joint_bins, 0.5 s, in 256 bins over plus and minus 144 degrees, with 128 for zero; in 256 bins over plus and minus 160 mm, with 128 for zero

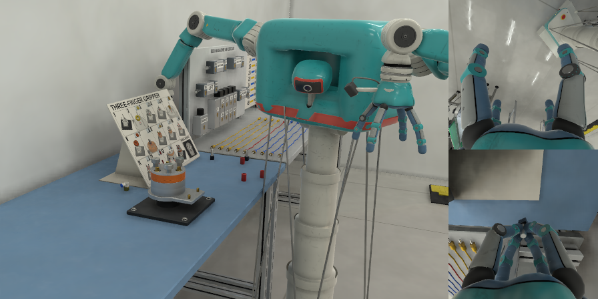R joints -46 101 -30 76 155 -36 42, 48 -728 68, 1 10 -100, -36 -93 -9, 4, tips 0 -10 122, 10 0 123, 0 8 123, -7 0 123. L joints 38 81 -24 128 -86 101 -37, 337 367 305, 0 0 -100, 0 -100 0, 126, tips 0 73 123, 73 0 123, 0 -73 123, -73 0 123. Torso joints 552. Base. Camera 1255 792 536, -69 -68 -26, -71 71 3

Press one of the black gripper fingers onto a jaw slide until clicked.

134 128 126 124 123 123 133 0 128 128 128 128 128 128 128 128 128 128 128 128 128 128 128 128 128 128 128 255 128 128 128 128 128 128 128 128 128 128 128 128 128 128 128 128
